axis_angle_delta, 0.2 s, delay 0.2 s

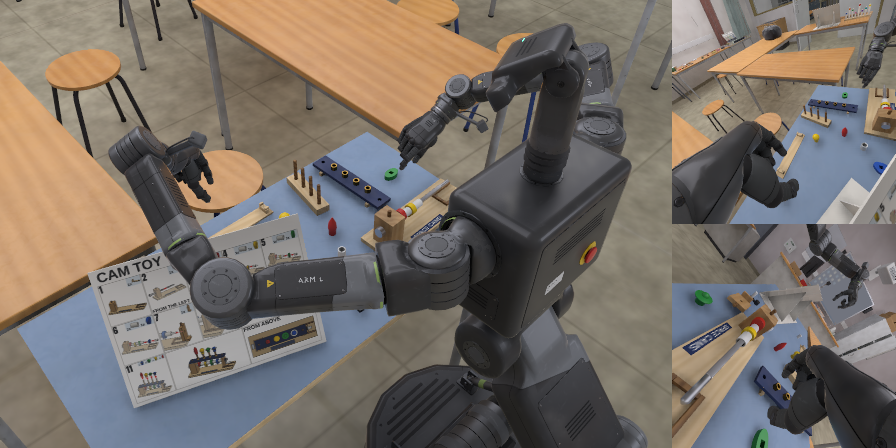R 466 -219 854, 24 27 -93, -12 96 24, 29, tips 15 16 124, 15 77 125, 6 44 74, -10 40 66, -22 39 60. L 537 329 1051, -22 -26 -94, -77 64 0, 23, tips 15 -21 124, 15 -73 125, 6 -43 74, -10 -40 66, -22 -39 60. Base. Camera -320 740 1878, 52 -46 -72, -67 -74 0

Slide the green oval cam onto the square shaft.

right position: 1.6 -0.5 -1.3; rotation: 0.08 0.63 -0.77 17.9; thumb: 0.0 0.0 0.0; index: 0.0 -0.1 0.0; middle: 0.0 0.0 0.0; ring: 0.0 0.0 0.0; little: 0.0 0.0 0.0
left position: 0.0 0.0 0.0; gripper: 2.3; thumb: 0.0 0.0 0.0; index: 0.0 0.0 0.0; middle: 0.0 0.0 -0.1; ring: 0.0 0.0 0.0; little: 0.0 0.0 0.0
base: 0.0 0.0 0.0
